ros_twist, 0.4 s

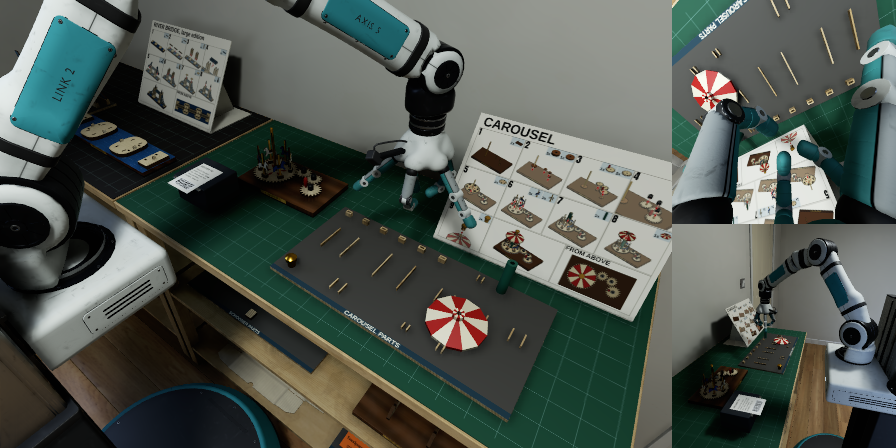R 558 -331 186, 4 -4 -100, 100 8 3, 31, tips 0 -24 133, 113 -37 129, 14 19 133, -14 19 133, -112 -36 130. Base. Camera -31 -570 644, 61 45 -65, 60 -80 1

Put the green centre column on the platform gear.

twist: {linear: {x: 0.060, y: -0.241, z: -0.003}, angular: {x: 0.04, y: 0.03, z: 0.03}}
gripper: {position: 0.032}
thumb: {thumb_x: 0.000, thumb_y: 0.000, thumb_z: 0.000}
index: {index_x: 0.000, index_y: 0.000, index_z: 0.000}
middle: {middle_x: 0.000, middle_y: 0.000, middle_z: 0.000}
ring: {ring_x: 0.000, ring_y: 0.000, ring_z: 0.000}
little: {little_x: 0.000, little_y: 0.000, little_z: 0.000}
cmd_vel: {linear: {x: 0.000, y: 0.000}, angular: {z: 0.000}}
